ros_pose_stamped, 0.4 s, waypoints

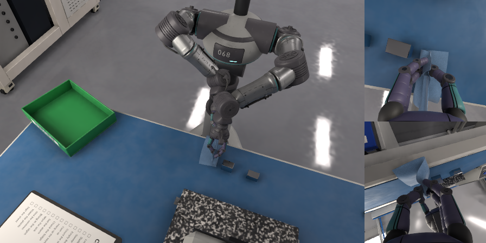R 374 50 897, 73 29 -61, -13 95 30, 0, tips 0 -2 96, 8 1 97, -8 1 97. L 470 64 897, 39 4 -92, 13 -99 1, 0, tips 0 4 96, 8 -1 97, -8 0 98. Camera 935 100 1622, -59 -19 -78, -34 94 2
right_pose: {position: {x: 0.3744, y: 0.0504, z: 0.8975}, orientation: {x: 0.002, y: 0.898, z: 0.164, w: 0.407}}
right_gripper: {position: 0.0000}
right_thumb: {thumb_x: 0.0000, thumb_y: -0.0019, thumb_z: 0.0961}
right_index: {index_x: 0.0076, index_y: 0.0014, index_z: 0.0970}
right_middle: {middle_x: -0.0076, middle_y: 0.0011, middle_z: 0.0973}
left_pose: {position: {x: 0.4702, y: 0.0643, z: 0.8974}, orientation: {x: -0.978, y: -0.067, z: -0.199, w: 0.009}}
left_gripper: {position: 0.0000}
left_thumb: {thumb_x: 0.0000, thumb_y: 0.0044, thumb_z: 0.0964}
left_index: {index_x: 0.0076, index_y: -0.0011, index_z: 0.0971}
left_middle: {middle_x: -0.0076, middle_y: 0.0000, middle_z: 0.0976}

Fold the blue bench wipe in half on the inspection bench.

right_pose: {position: {x: 0.3708, y: 0.0750, z: 0.8990}, orientation: {x: 0.003, y: 0.900, z: 0.156, w: 0.408}}
right_thumb: {thumb_x: 0.0000, thumb_y: 0.0116, thumb_z: 0.0882}
right_index: {index_x: 0.0076, index_y: -0.0102, index_z: 0.0904}
right_middle: {middle_x: -0.0076, middle_y: -0.0101, middle_z: 0.0911}
left_pose: {position: {x: 0.4673, y: 0.0877, z: 0.8992}, orientation: {x: -0.978, y: -0.065, z: -0.200, w: -0.002}}
left_thumb: {thumb_x: 0.0000, thumb_y: -0.0104, thumb_z: 0.0881}
left_index: {index_x: 0.0076, index_y: 0.0093, index_z: 0.0917}
left_middle: {middle_x: -0.0076, middle_y: 0.0123, middle_z: 0.0911}
